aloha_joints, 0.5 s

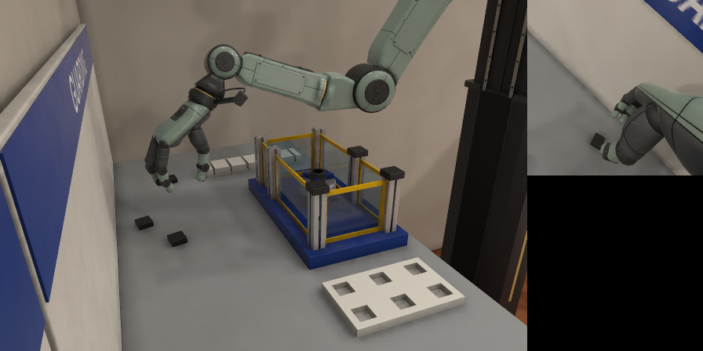R joints 3 25 85 12 -75 -19, 730 31 165, -1 0 -100, 96 30 -1, 53, tips 19 20 148, 27 92 150, 5 92 150, -16 93 145. Torso joints 804. Base. Camera 742 873 532, -20 -89 -41, -97 23 -4
[0.045, 0.439, 1.476, 0.215, -1.313, -0.332, 0.46, 0.019, 0.020, 0.148, 0.027, 0.092, 0.150, 0.005, 0.092, 0.150, -0.016, 0.093, 0.145, 0.804, 0.000, 0.000, 0.000]

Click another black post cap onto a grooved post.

[0.068, 0.497, 1.081, 0.264, -0.979, -0.444, 0.46, 0.019, 0.020, 0.148, 0.027, 0.092, 0.150, 0.005, 0.092, 0.150, -0.016, 0.092, 0.145, 0.804, 0.000, 0.000, 0.000]
